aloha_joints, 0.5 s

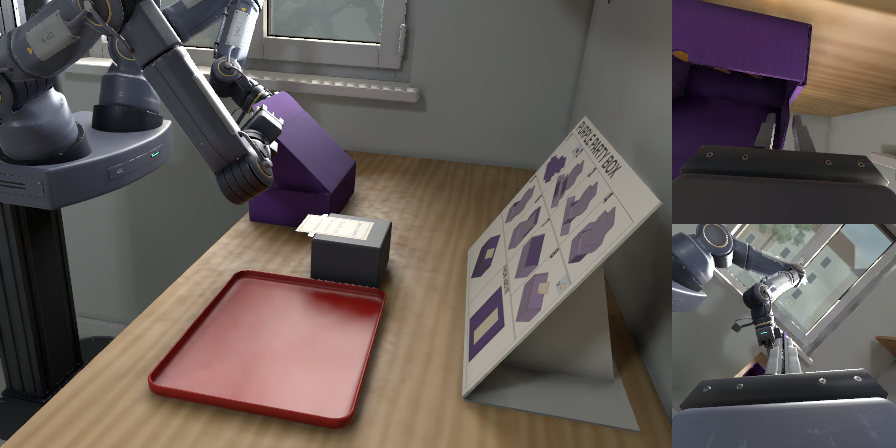R joints 9 61 -7 82 -113 -106 167, 475 -72 208, -27 94 23, 67 1 74, 2. L joints 22 48 36 132 -150 66 131, 507 143 117, 84 2 -54, -6 100 -6, 24. Torso joints 561. Base. Camera 864 -1086 437, -20 90 -38, 97 24 5
[0.378, 0.844, 0.634, 2.304, -2.620, 1.147, 2.289, 0.22, 0.159, 1.062, -0.122, 1.425, -1.973, -1.853, 2.912, 0.02, 0.561, 0.000, 0.000, 0.000]

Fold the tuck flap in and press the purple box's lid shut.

[0.723, 0.550, 0.733, 2.372, -2.766, 0.564, 1.970, 0.31, 0.159, 1.065, -0.122, 1.421, -1.973, -1.854, 2.914, 0.00, 0.562, 0.000, 0.000, 0.000]
